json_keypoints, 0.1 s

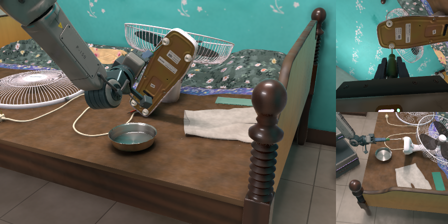R 655 306 755, 68 72 14, -35 47 -81, 23. Camera 390 -649 1007, 30 87 -39, 94 -33 -2
{"arm": {"points": [573.9, 219.4, 738.7, 662.4, 296.3, 772.2, 647.6, 316.5, 737.7]}}

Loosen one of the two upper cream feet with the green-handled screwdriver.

{"arm": {"points": [572.2, 220.8, 738.7, 660.1, 300.7, 758.7, 647.4, 314.1, 750.9]}}
